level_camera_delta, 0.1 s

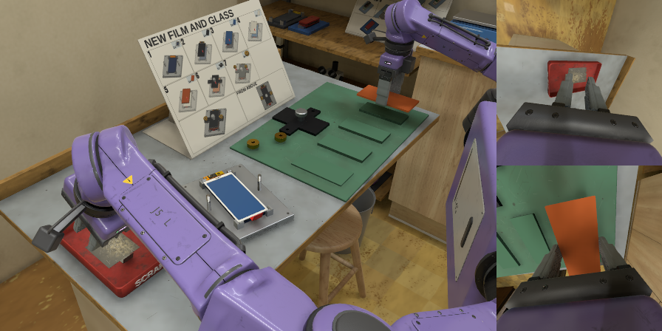R 375 582 1106, 0 100 1, 63 0 78, 70. L -240 495 500, -38 86 33, -65 -50 57, 26. Base. Camera 654, 0 59 80, 100 0 0

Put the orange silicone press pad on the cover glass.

R468471470499503500496 L500500500
